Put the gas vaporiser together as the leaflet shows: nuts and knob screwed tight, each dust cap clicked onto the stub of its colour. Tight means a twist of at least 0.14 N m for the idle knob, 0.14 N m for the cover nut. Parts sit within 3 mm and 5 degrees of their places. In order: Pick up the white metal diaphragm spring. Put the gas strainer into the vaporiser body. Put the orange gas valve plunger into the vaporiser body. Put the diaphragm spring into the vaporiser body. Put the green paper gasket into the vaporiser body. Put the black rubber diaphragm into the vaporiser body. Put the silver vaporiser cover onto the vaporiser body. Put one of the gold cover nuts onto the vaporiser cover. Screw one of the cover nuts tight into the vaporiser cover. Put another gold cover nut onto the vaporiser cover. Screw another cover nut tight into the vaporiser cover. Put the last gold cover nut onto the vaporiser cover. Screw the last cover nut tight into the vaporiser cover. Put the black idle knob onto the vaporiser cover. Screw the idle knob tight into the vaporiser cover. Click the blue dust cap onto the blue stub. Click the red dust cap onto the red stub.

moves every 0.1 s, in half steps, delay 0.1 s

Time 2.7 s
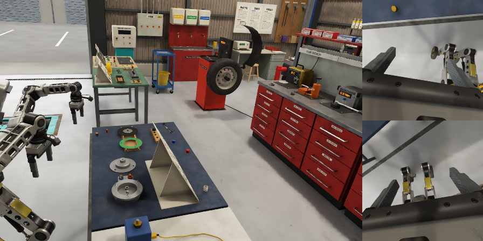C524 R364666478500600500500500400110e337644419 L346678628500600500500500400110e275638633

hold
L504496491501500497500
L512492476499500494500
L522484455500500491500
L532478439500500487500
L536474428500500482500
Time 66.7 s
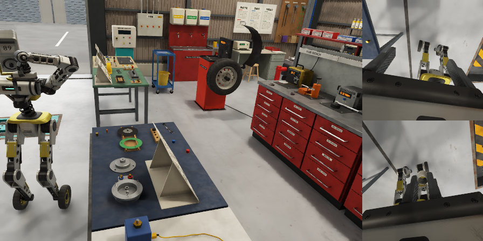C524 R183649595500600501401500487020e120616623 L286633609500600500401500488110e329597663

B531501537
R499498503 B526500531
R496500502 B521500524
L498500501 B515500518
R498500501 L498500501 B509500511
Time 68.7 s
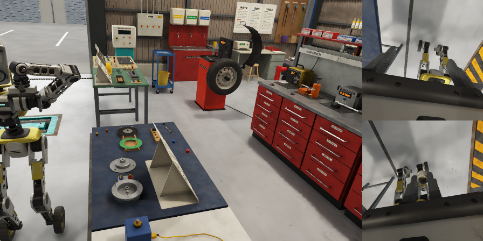C524 R216650518500600501404500473020e150616537 L316633547500600501404500474110e351597607

hold
hold
hold
hold
hold
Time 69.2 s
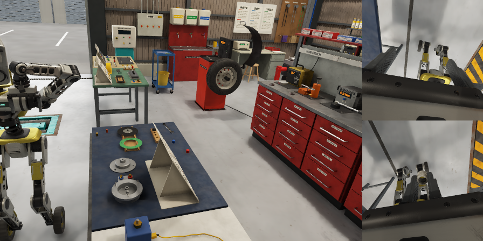C524 R216649518500600500404500473020e150616537 L316633547500600500404501474110e351597607

hold
B508500500
B522500500
B538500501
B550500501
B554500501
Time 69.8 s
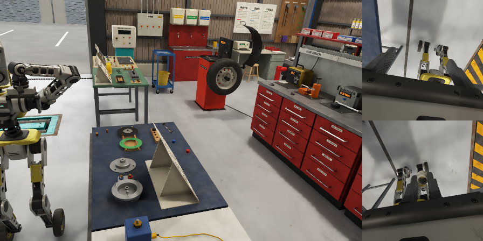C524 R218649511500600500404500473020e152616528 L318632540501600500404500473110e353597599

B549500501
B539500501
B524500501
B508500501
B502500506
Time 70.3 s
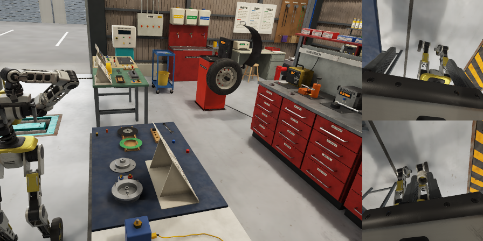C524 R225650487500600501404500472020e159616506 L325633516500600501404500473110e359597577

B506500514
B513500523
B519501530
R502500499 B524501538
L501500502 B528501546
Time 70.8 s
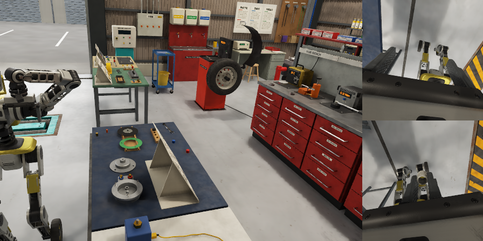C524 R233649482500600500406500466020e165616496 L331633517500600500406501467110e361597580

B532501553
L502500499 B536502558
R502500499 L503500501 B539502564
B542503569
B545503574
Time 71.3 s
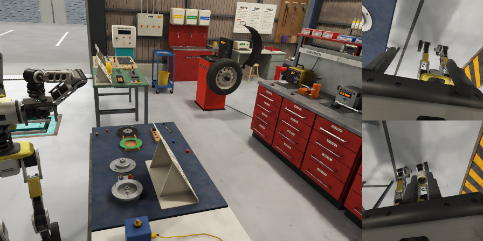C524 R262649464500600500415500448020e193616464 L350633519500600500414500449110e368597586

R503500501 B547503578
B548504580
B549504582
B550504583
B550504584
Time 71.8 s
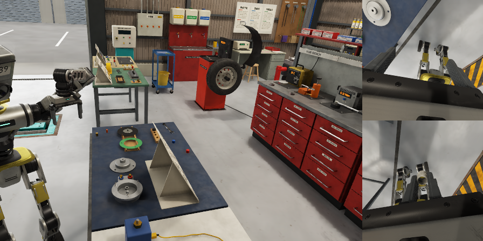C524 R308649451500600501433500425020e242616431 L377633529500600500433500426110e374597598

B550504583
B549504581
B547503579
R500500500 B545503576
B543503572
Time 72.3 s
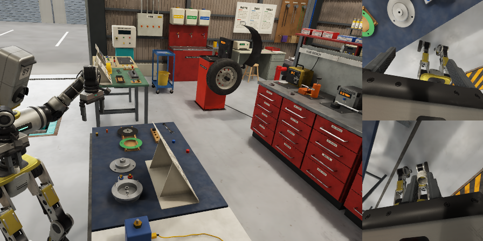C524 R359649452500600500459500409020e302616413 L400633547500600500458500409110e376597612

B541503567
B538502562
B534501557
R497500499 B530501550
B526501543
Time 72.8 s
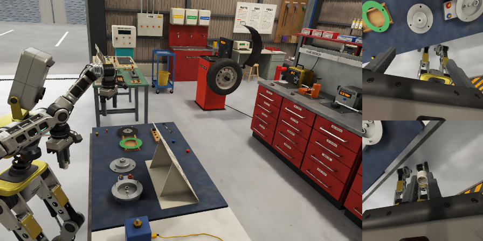C524 R398649464499600500483500401020e352616412 L415633566500600500482500402110e375597623

B521501535
L499500498 B516501528
B512500519
R497498499 B507500511
R498500496
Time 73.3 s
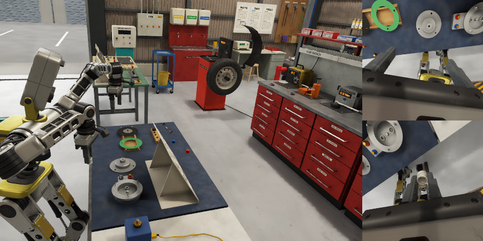C524 R415649473500600500495500400020e377616416 L420633577500600500494500400110e374597629

hold
hold
L502500499
hold
hold
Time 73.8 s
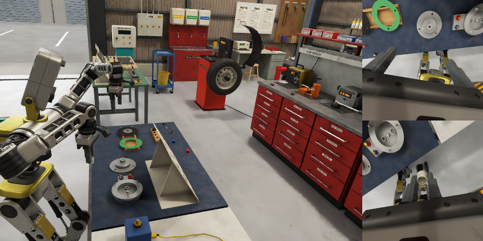C524 R416649473500600500496500400020e378616416 L420633577500600501495500400110e374597629

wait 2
L501500502
L501502506502498499500
L502502513504498498500e491494500
L503502519505498497500e487490500
L505504522507496496500e482490500
